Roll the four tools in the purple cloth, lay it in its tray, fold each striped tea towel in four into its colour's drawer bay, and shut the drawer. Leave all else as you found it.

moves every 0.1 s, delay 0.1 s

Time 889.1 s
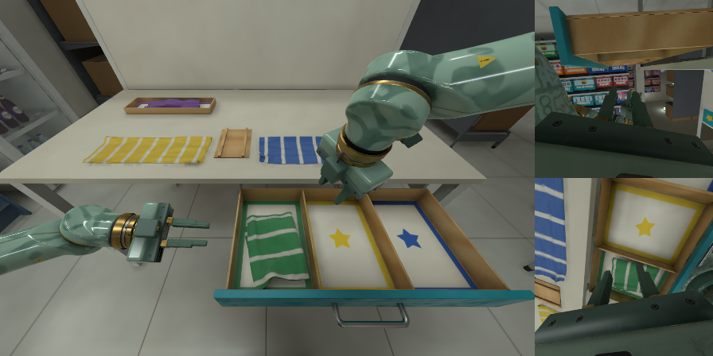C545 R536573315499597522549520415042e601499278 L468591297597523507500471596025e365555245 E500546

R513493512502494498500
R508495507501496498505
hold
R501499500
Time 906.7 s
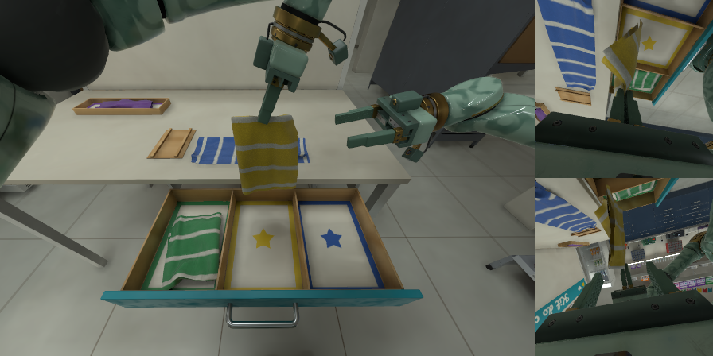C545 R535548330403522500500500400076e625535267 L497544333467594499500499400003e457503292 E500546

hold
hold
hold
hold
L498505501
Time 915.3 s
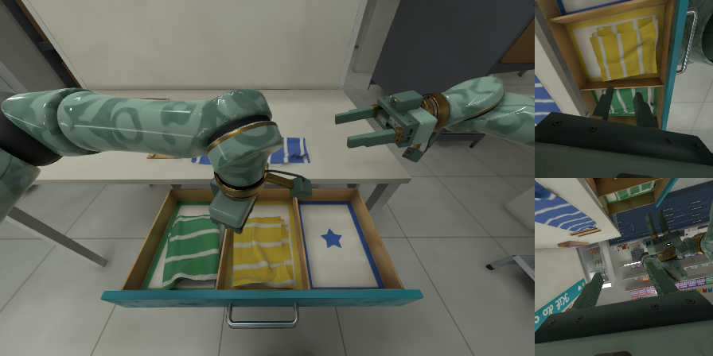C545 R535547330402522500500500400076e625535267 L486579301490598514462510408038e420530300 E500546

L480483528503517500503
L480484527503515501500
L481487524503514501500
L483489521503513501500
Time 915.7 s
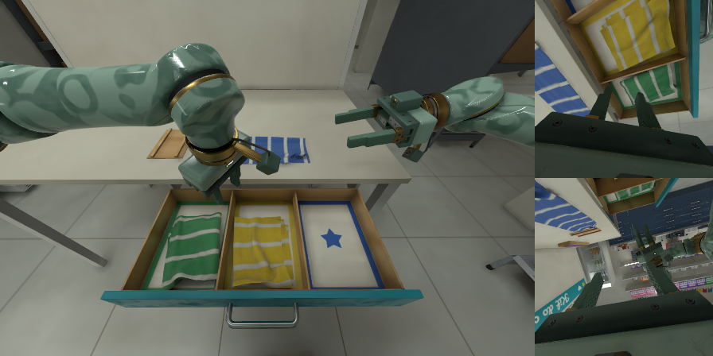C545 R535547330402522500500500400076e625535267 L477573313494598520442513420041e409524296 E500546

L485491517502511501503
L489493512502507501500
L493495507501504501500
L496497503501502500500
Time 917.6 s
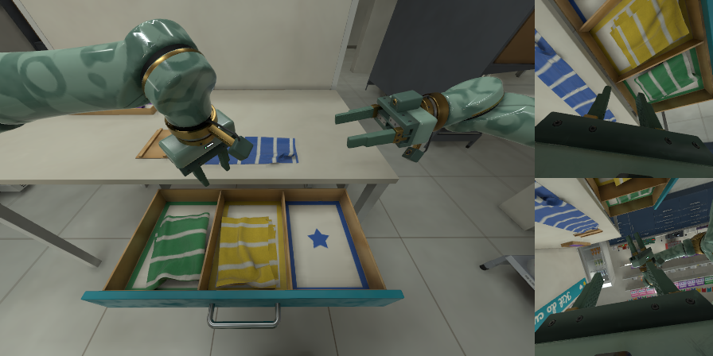C545 R535547330403522500500500400076e626534267 L472569320497597524430515430044e403522292 E500546

B500444500
L501499499 B501444499
B501447499
B501453500
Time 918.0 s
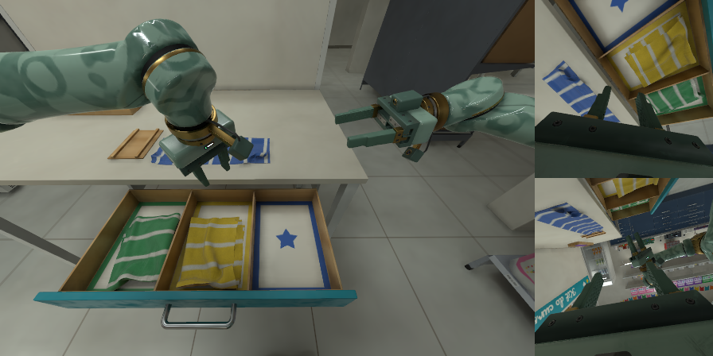C545 R535548330402522500500500400076e625534267 L471569320496597524430515430044e402522292 E500546

B500463500
B500475500
B500488500
hold
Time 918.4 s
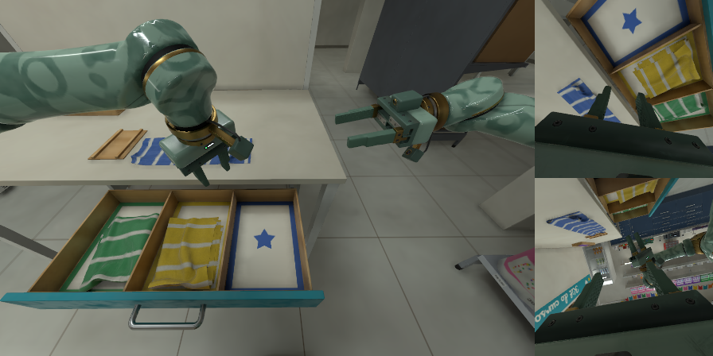C545 R535547330402522500500500400076e624535267 L471569320496597524430514430044e401522292 E500546

hold
hold
hold
L490500515500505501500
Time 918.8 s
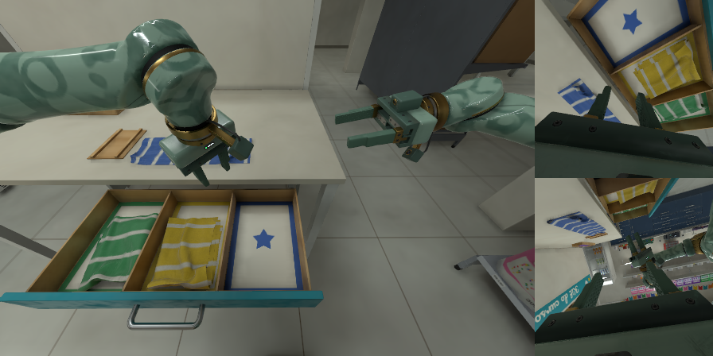C545 R535548330402522500500500400076e625534267 L472569320496597524430515430044e402522292 E500546

L479501530500509502500
L474502538501511502500
L475504538501512503500
L477505537501512503500
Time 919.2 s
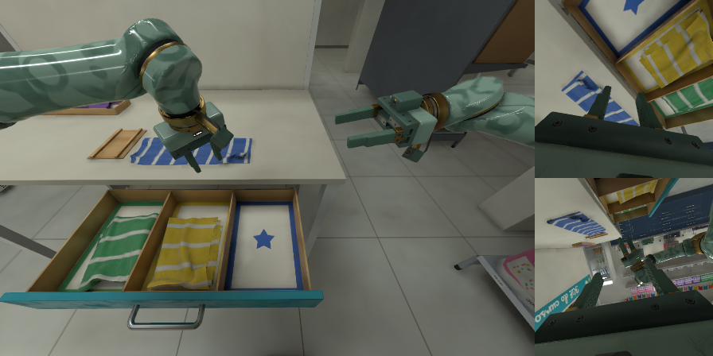C545 R535548330403522500500500400076e625534267 L463570332497597524421513440044e399522290 E500546

L479505535501512503504
L480505533501511502500
L480506532501511502497
L481507532502512503500
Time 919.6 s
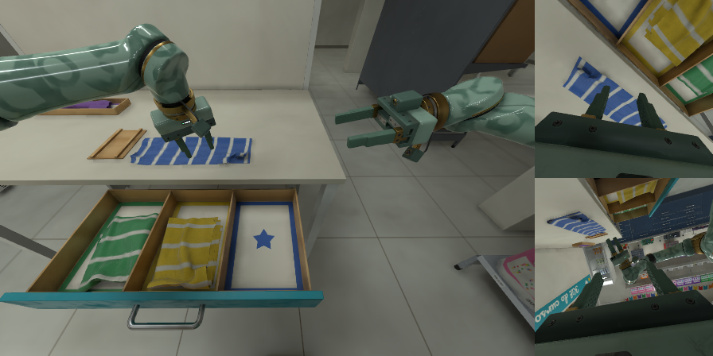C545 R535547330403522500500500400076e625534267 L454573349498597525411509456047e398524290 E500546

L482508531502512503500
L483508529501512503500
L484509527501512502500
L486509526501511502500
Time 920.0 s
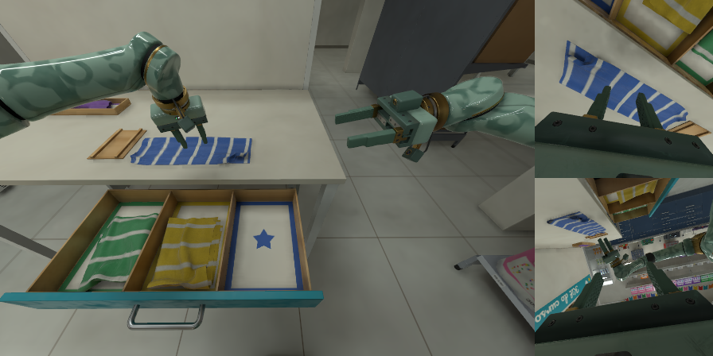C545 R535547330403522500500500400076e625534267 L446577361499596526404506473045e400527291 E500546

L488510525501511503500
L489511525502510503500
L489513524502509502500
L490514524501508502500
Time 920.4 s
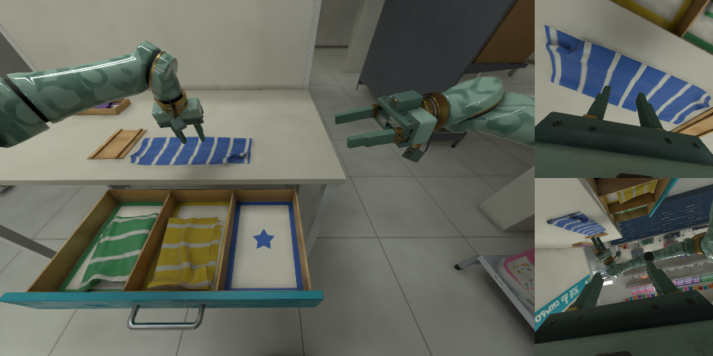C545 R535548330403522500500500400076e625534267 L442581371499596528401503486045e403529294 E500546

L491515524501507502500
L493515519502507503500
L496515513502507502500
L498513508501505501500
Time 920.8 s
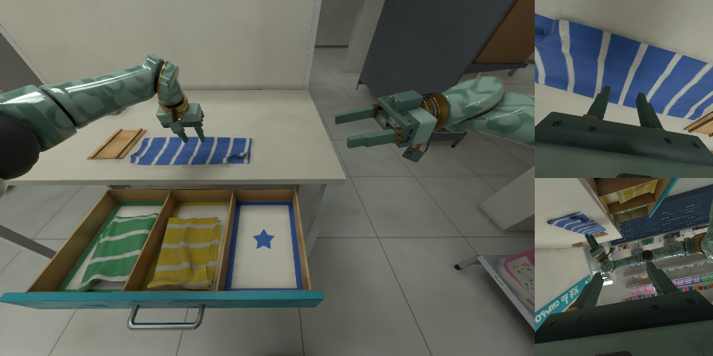C545 R535548330403522500500500400076e625534267 L438588380499596529400500497045e410533297 E500546

L499512504
L500510503
L500509502
L500508501
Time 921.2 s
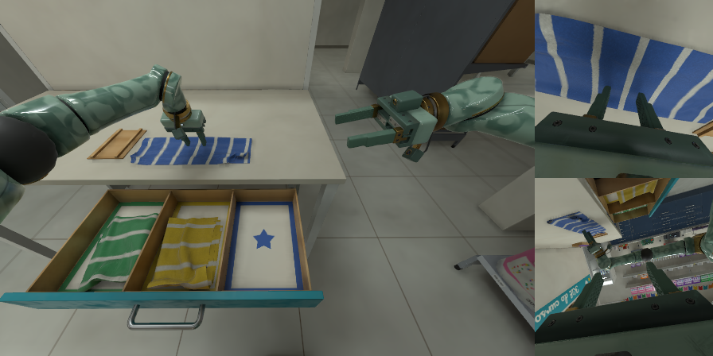C545 R535547330403522500500500400076e625534267 L438593382500596529400500500045e412536298 E500546

L500507500
hold
hold
hold
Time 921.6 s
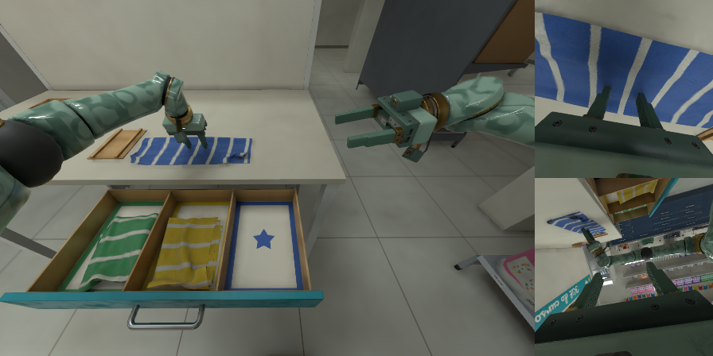C545 R535547330403522500500500400076e625534267 L438595382500596529400500500045e413538298 E500546

L500499500
hold
L500501499
L500503499
L500503499
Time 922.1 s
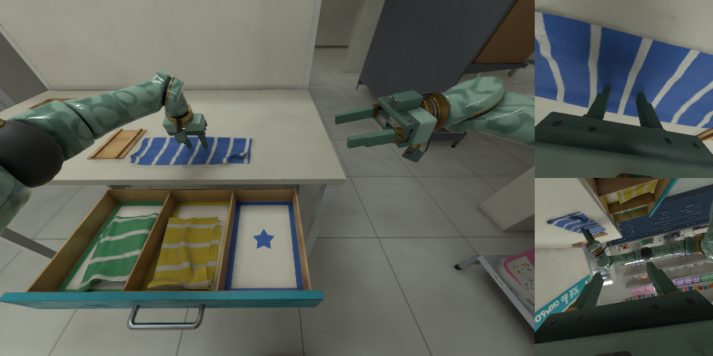C545 R535548330403522500500500400076e625534267 L438596382500596529400500500045e413538298 E500546

L500503500
L500503500
L500504499
hold
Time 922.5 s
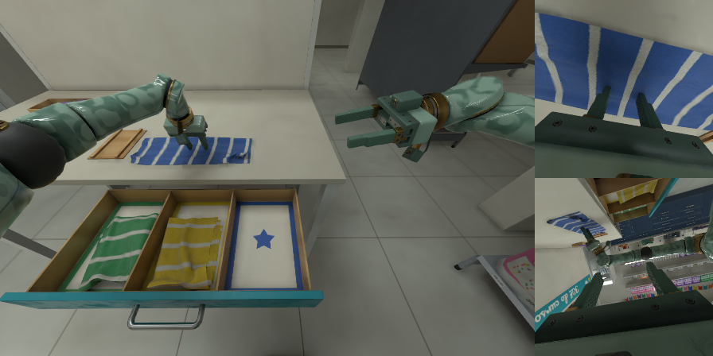C545 R535547330402522500500500400076e625535267 L438597383500596529400500500045e413539299 E500546

L500504499500500500492
hold
hold
hold
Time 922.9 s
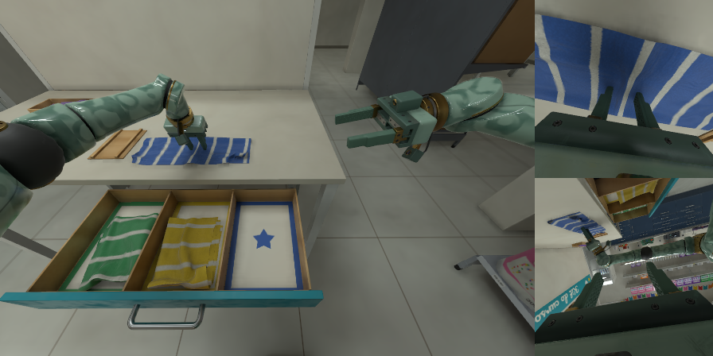C545 R535548330402522500500500400076e625535267 L438597383500595530400500500037e413539299 E500546

L500504500499500500494
hold
L500503499500500500493
hold
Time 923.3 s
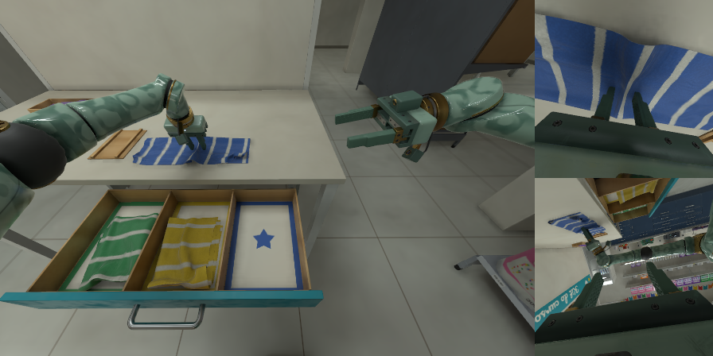C545 R535548330402522500500500400076e625535267 L438597383500596529400500500025e413539299 E500546

L499504500500500500493
hold
L500503499499500500493
hold
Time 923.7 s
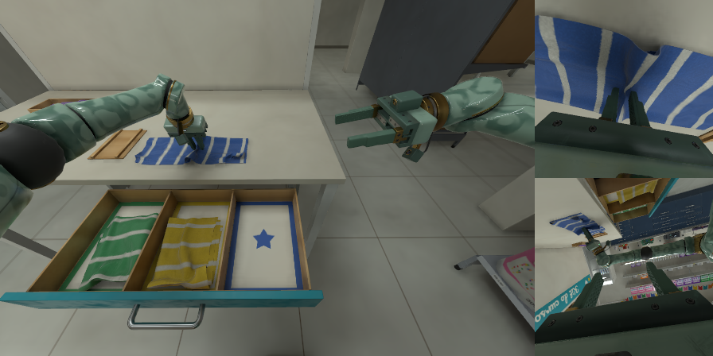C545 R535547330402522500500500400076e625535267 L438597383500595530400500499012e413539299 E500546

L499504499500500500495
hold
L499504500
hold
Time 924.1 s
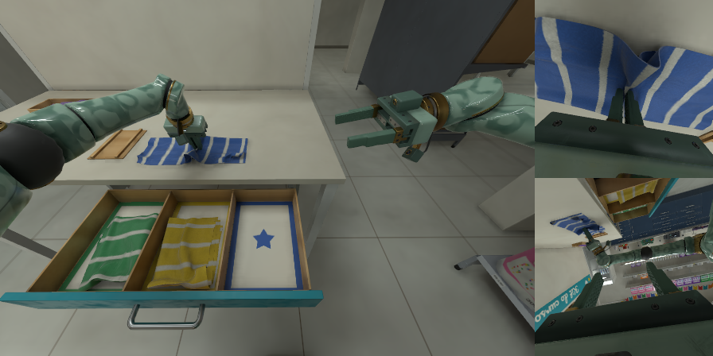C545 R535547330402522500500500400076e625535267 L438597382500595530400500499006e413539299 E500546

hold
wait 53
L500496500
L500492499
L501487499500500501495
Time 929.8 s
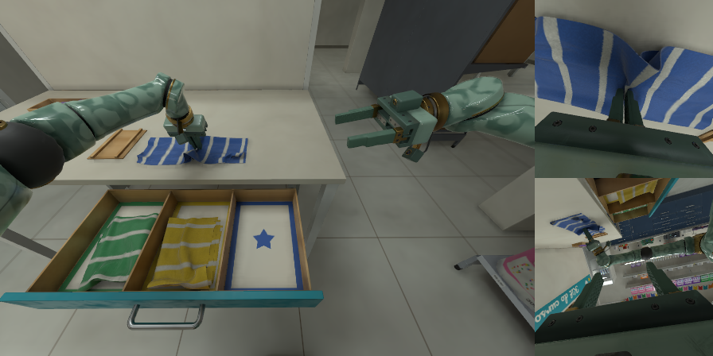C545 R535547330403522500500499400076e625534267 L438596382500596529400500499004e413539298 E500546

L501483499
L501481499
L500480499
L500477499499499500500
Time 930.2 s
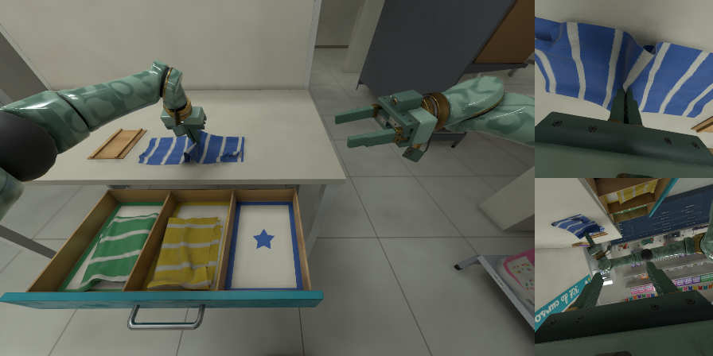C545 R535547330402522500500500400076e625534267 L438589382499596529400499499003e413535298 E500546

L500475499
L500472499500498500500
L499470499500498500500
L499468498500498500500
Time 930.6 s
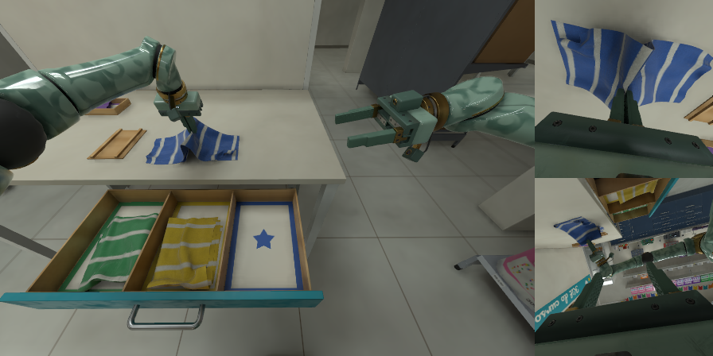C545 R535547330402522500500500400076e625534267 L438578382498596529400499497003e414529298 E500546

L501467496500498500500
L500467496500498500500
L500468496500498500500
L501471496500498500500
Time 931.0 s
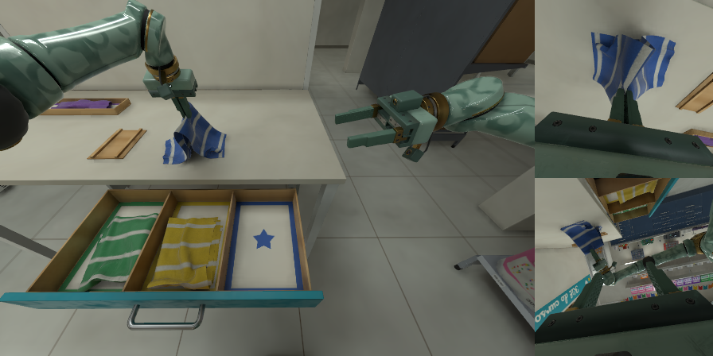C545 R535547330402522500500500400076e625534267 L438564381498596529400499494003e416522297 E500546

L502474496500497500500
L503475494500494500500
L505476492500490500500
L509476490500488500500
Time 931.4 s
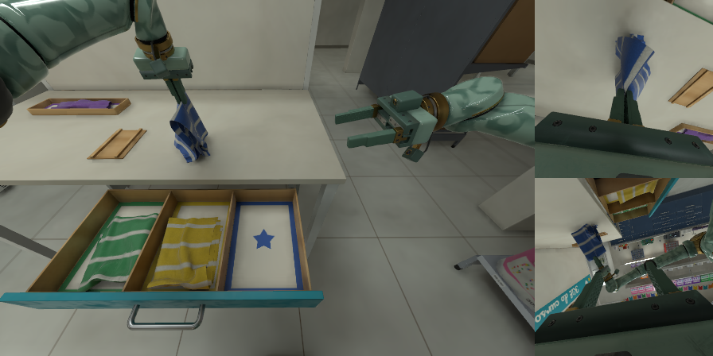C545 R535547330402522500500500400076e625534267 L440552379495596529401499485003e418514296 E500546

L512477488500487500500
L514480487500488501500
L515482486500488501500
L516486485500488500500
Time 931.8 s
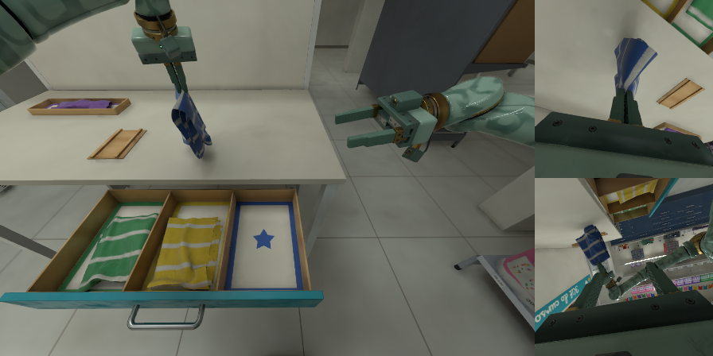C545 R535547330402522500500500400076e625534267 L445544374489596528405499468003e421508295 E500546

L516491485500487500500
L515495485499486500500
L515498485499485500500
L516499484500485500500
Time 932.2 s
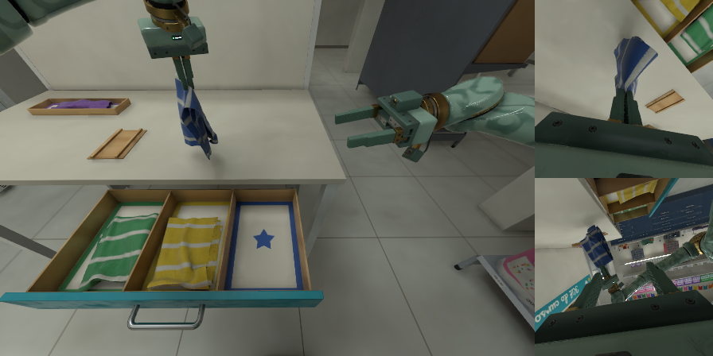C545 R535548330402522500500500400076e625534267 L452541367484596525414499449003e424505294 E500546

L516499484500485500500
L516499484500485500500
L517499484500485500500
L518500484500485500500
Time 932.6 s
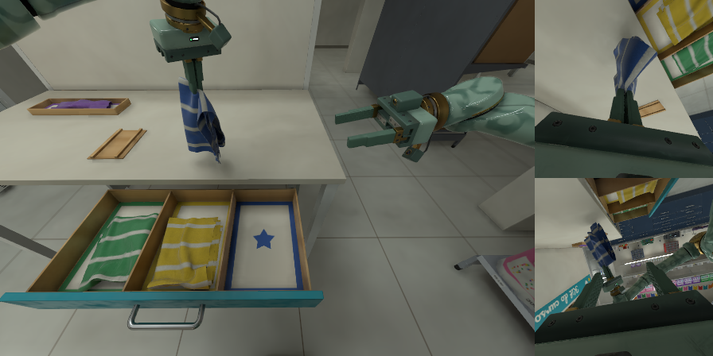C545 R535547330403522500500500400076e625534267 L459541361479595521427499431003e427503293 E500546

L519500483500484500500
L520500482500484500500
L520500482500485500500
L520501483499485500500
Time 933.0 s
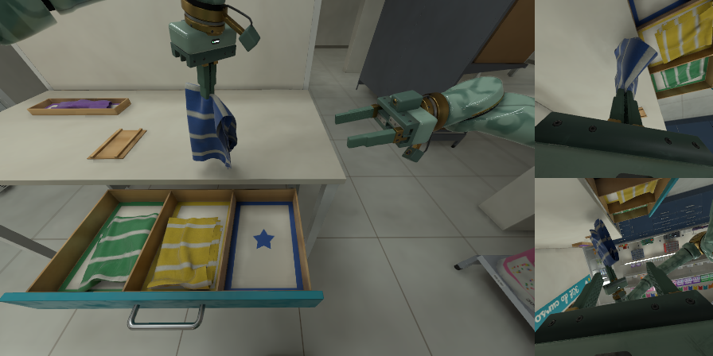C545 R535547330403522500500500400076e625534267 L467541354474595516445499417003e432502293 E500546

L521502483499485500500
L522503482500485500500
L523502481500485500500
L524502481500485500500
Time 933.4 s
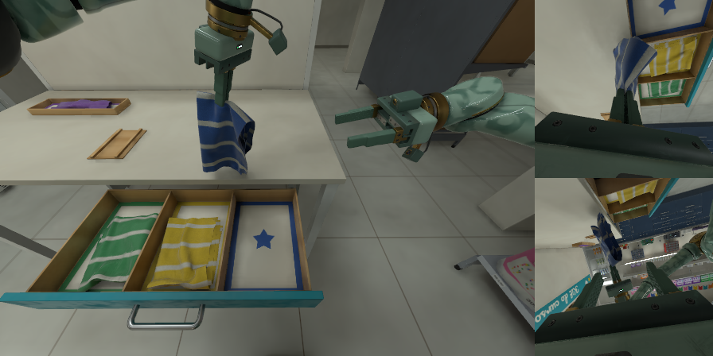C545 R535547330403522500500500400076e625534267 L477542347471595510465499406003e439501293 E500546

L525503481500485500500
L526504481500484500500
L527505481500484500500
L526505480500485500500
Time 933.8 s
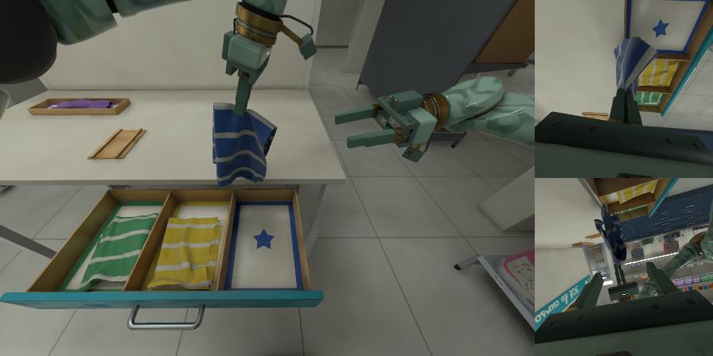C545 R535547330403522500500500400076e625534267 L486544340470595504485499401003e445502293 E500546

L524505480500486499500
L515503487500491499500
hold
hold
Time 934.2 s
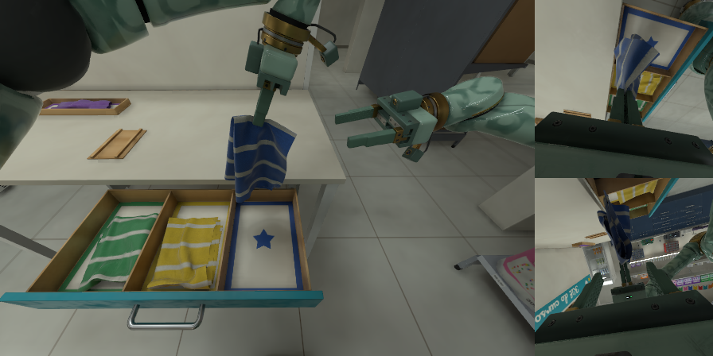C545 R535547330402522500500500400076e625534267 L495546334470595499501499400003e452503293 E500546

hold
hold
hold
L499499500
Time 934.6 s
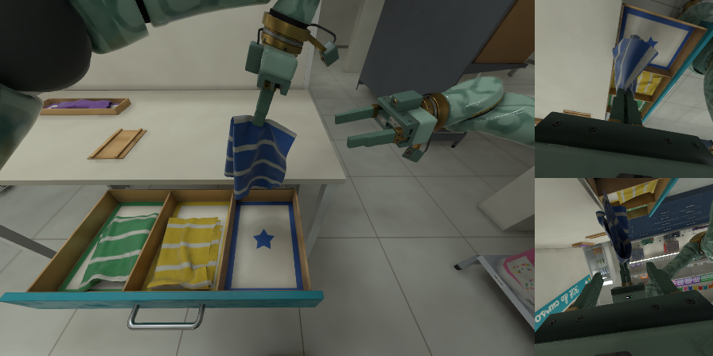C545 R535547330403522500500500400076e625534267 L495546334470595499501499400003e452503293 E500546

hold
L499499499
hold
hold
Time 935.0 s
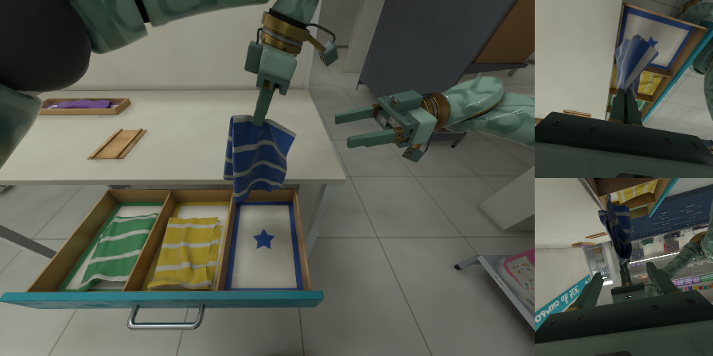C545 R535548330403522500500500400076e625534267 L494546334470595499501499400003e451503293 E500546

hold
hold
hold
hold
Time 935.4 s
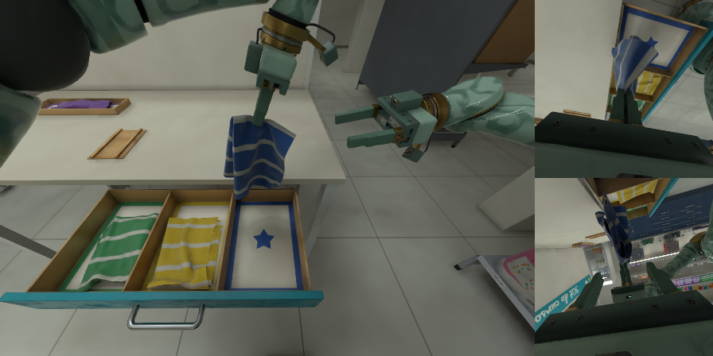C545 R535548330403522500500500400076e625534267 L494546334470595499501499400003e451503293 E500546

hold
hold
hold
hold
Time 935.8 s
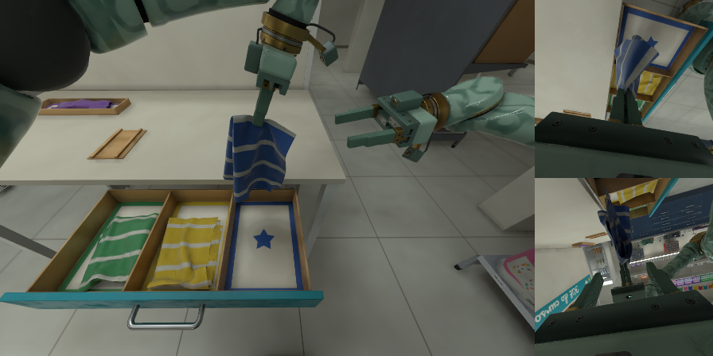C545 R535548330403522500500500400076e625534267 L494546334470595499501499400003e451503293 E500546

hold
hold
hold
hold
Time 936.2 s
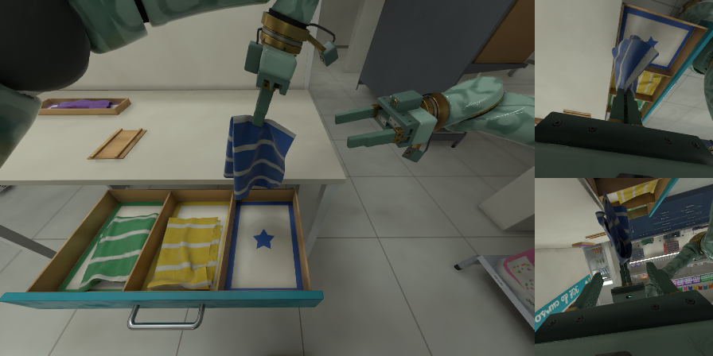C545 R535548330403522500500500400076e625534267 L494546334470595499501499400003e451503293 E500546

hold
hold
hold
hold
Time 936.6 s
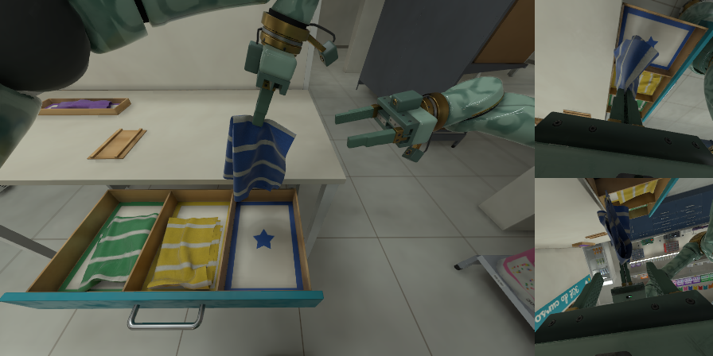C545 R535548330403522500500500400076e625534267 L494546334470595499501499400003e451503293 E500546

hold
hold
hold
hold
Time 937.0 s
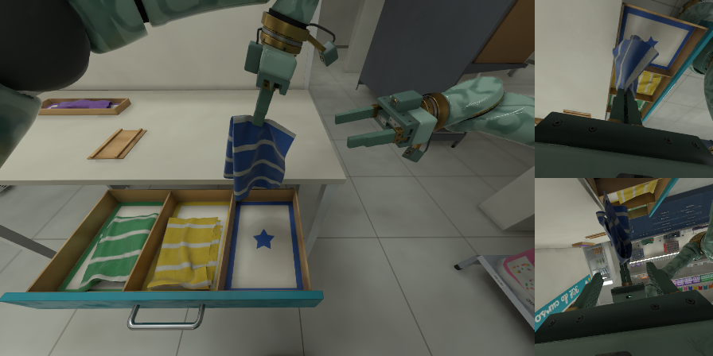C545 R535548330403522500500500400076e625534267 L494546334470595499501499400003e451503293 E500546

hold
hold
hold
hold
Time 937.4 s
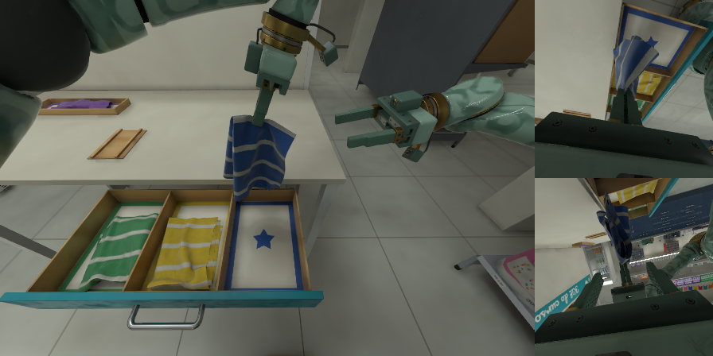C545 R535548330403522500500500400076e625534267 L494546334470595499501499400003e451503293 E500546

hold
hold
R495502496501503503497
R490505494501506507490
R488506493501507509496
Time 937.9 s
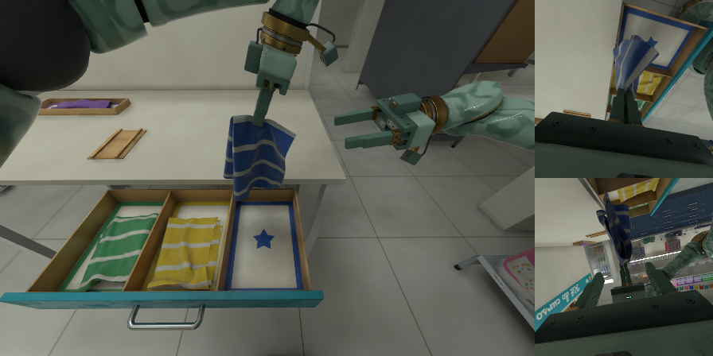C545 R533549329402518505495500400066e626537266 L494546334470595499501499400003e451503293 E500546

R487505494501507508500
R486504495501507508497
R486504495502507508495
R487504496502507508500
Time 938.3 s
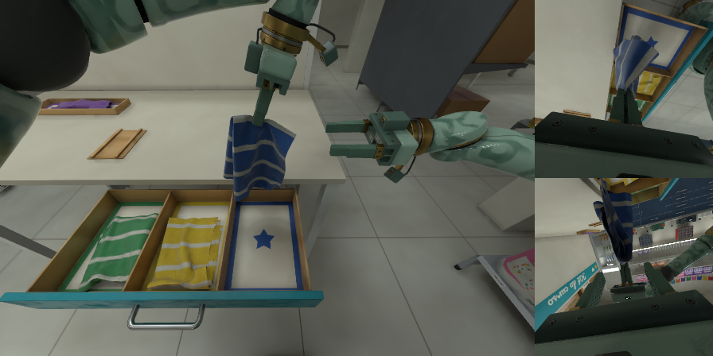C545 R527551327401506515485501401064e628542263 L494546334470595499501499400003e451503293 E500546

R487502497501507509500
R486501497501507509500
R486501497502507508496
R486500498502507508500
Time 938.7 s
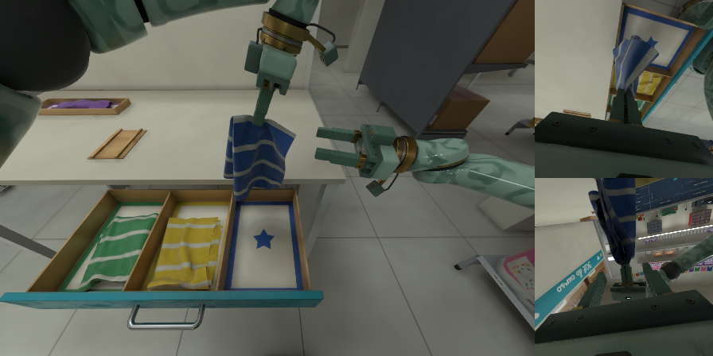C545 R522552326403495524476501403060e628547263 L494546334470595499501499400003e451503293 E500546

R487500499501506508500
R486500500501504505500
R484499501
R482498503500500501500
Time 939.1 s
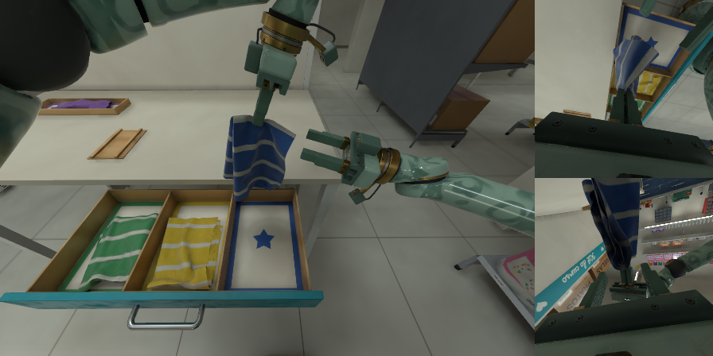C545 R516552326406486531469500405060e625557263 L494546334470595499501499400003e451503293 E500546

R482498505500500500503
R483497506500500500500
R485496505500500500493
R489497504
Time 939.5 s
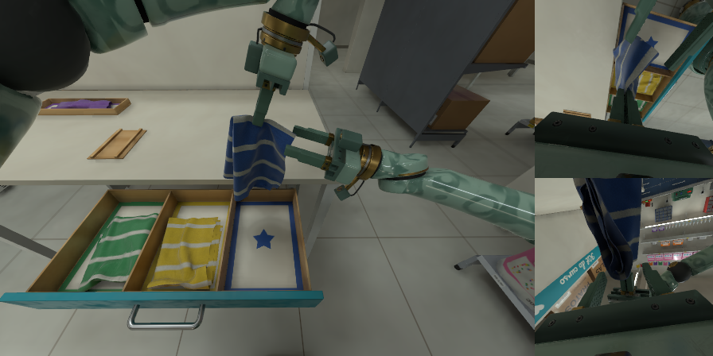C545 R508551329406486530469500405056e620559270 L494546334470595499501499400003e451503293 E500546

R492498503500500500490
R496498501
R499498500500499500481
R501498499500498500500
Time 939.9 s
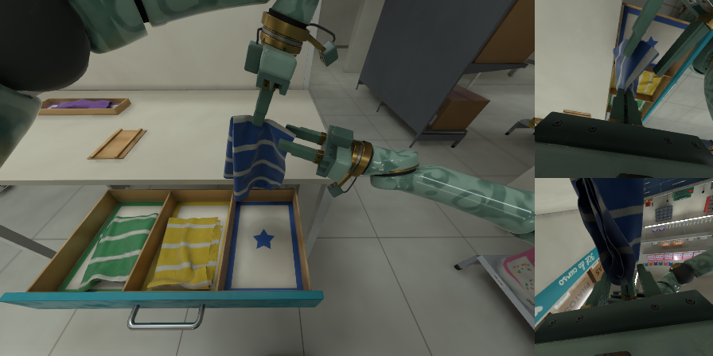C545 R506550330406486530470500405031e618559272 L494546334470595499501499400003e451503293 E500546

R501499499500498500490
R500500499500498500490
R500499500500498500492e501493502
R500499500500498500492
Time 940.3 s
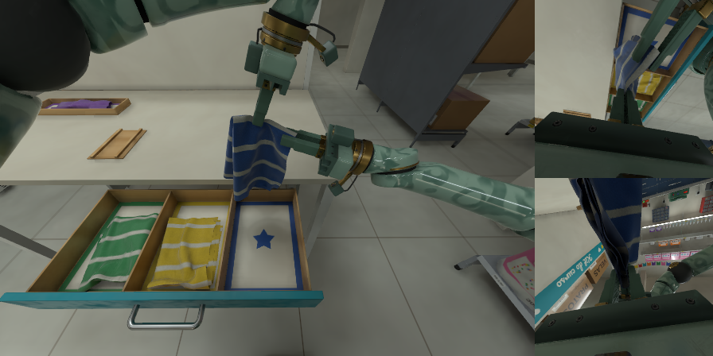C545 R506550330405486527472500404017e618558273 L494546334470595499501499400003e451503293 E500546

R500500499500499500495
R500500499500499500500
hold
hold
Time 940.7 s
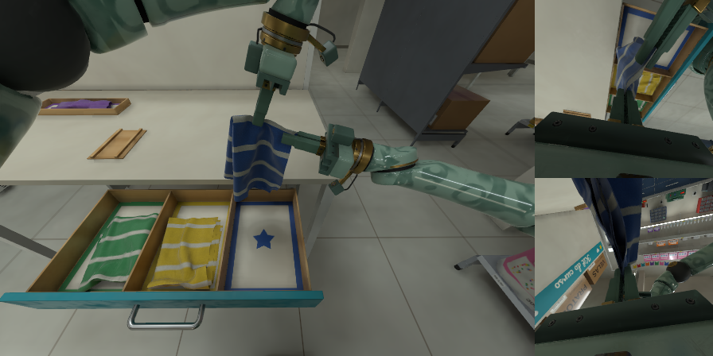C545 R507550330404486525474499403005e618556274 L494546334470595499501499400003e451503293 E500546

hold
R500499499500500500490
hold
hold
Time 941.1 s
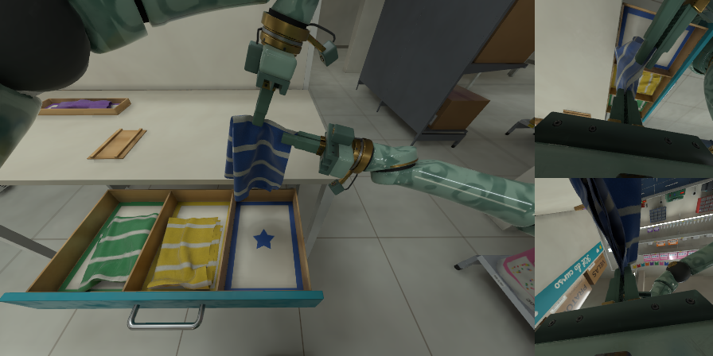C545 R507550330404486525474499403004e618556274 L494546334470595499501499400003e451503293 E500546

hold
hold
hold
hold
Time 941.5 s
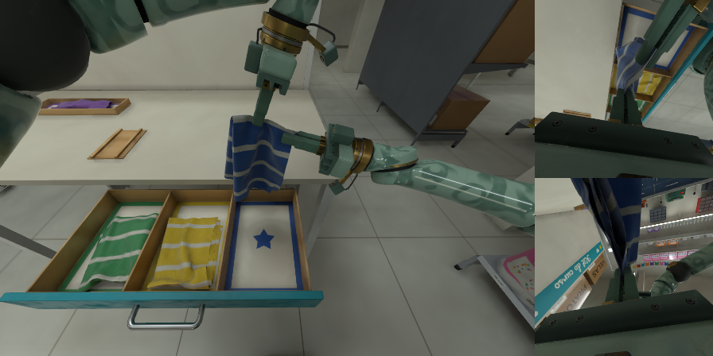C545 R507550330404486525474499403004e618556274 L494546334470595499501499400003e451503293 E500546

hold
hold
R500498501500497496500
R500496503500494493500
R501495503499493491500
